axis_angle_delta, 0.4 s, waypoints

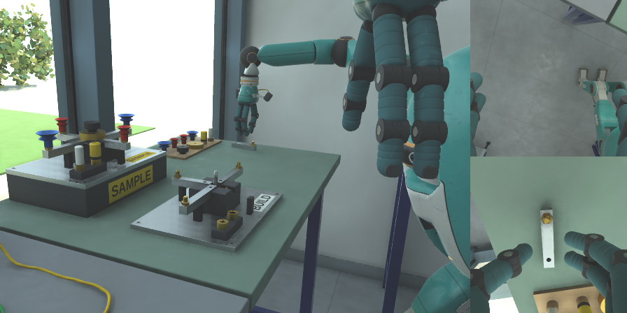R 492 -523 887, 0 1 -100, 47 89 1, 32, tips 0 -25 145, 12 24 146, -12 24 147. L 392 465 1088, 0 0 -100, 0 -100 0, 126, tips 0 75 145, 12 -74 147, -12 -74 147. Base. Camera 497 790 1150, 2 -96 -26, -100 -3 3

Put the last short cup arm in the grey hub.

right position: -0.1 -0.4 -0.9; rotation: -0.08 -0.05 -1.00 0.5; gripper: 3.2; thumb: 0.0 0.0 0.0; index: 0.0 0.0 0.0; middle: 0.0 0.0 0.0
left position: 0.0 0.0 0.0
base: 0.0 0.0 0.0
